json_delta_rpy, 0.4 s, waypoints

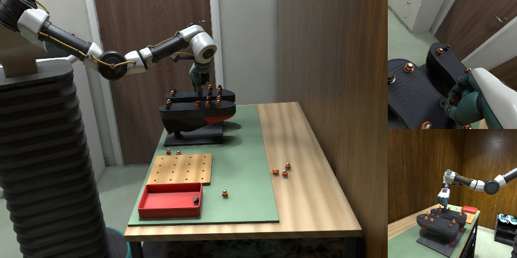R 574 -229 984, 0 0 -100, 15 99 0, 5, tips 14 33 124, 16 61 125, 7 45 63, -10 43 56, -22 42 51. Base. Camera 77 -1585 1439, 30 87 -38, 93 -36 -9

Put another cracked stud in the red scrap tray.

{"arm": {"position": {"x": -46.0, "y": -47.9, "z": 23.7}, "rotation": {"roll": 0.1, "pitch": 0.2, "yaw": -22.3}, "grip": 0.00, "thumb": {"thumb_x": 2.2, "thumb_y": 10.7, "thumb_z": -3.1}, "index": {"index_x": 1.2, "index_y": -11.5, "index_z": -3.9}, "middle": {"middle_x": 0.0, "middle_y": 0.1, "middle_z": 0.0}, "ring": {"ring_x": -0.1, "ring_y": -0.3, "ring_z": 0.0}, "little": {"little_x": 1.1, "little_y": -1.7, "little_z": 1.8}}, "base": {"forward": -0.9, "left": -0.2, "turn_left": 0.0}}
